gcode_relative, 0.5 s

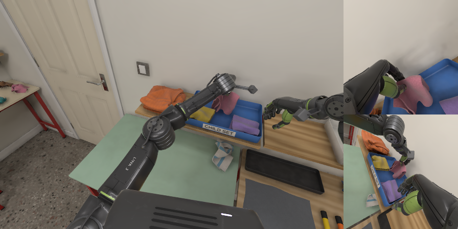R 575 -168 498, 13 11 -99, 75 64 17, 27, tips 15 26 124, 21 68 125, 4 68 125, -13 69 122, -28 71 109. L 763 8 465, 41 -3 -91, -91 -1 -41, 6, tips 15 -34 124, 20 -56 126, 5 -55 126, -13 -49 122, -28 -50 109. Base. Camera 29 4 923, 69 28 -67, 38 -93 0

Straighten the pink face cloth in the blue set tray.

T2 G91 G1 X-0.2 Y-0.8 Z5.6 A0.0 B0.0 C0.0 S0.5
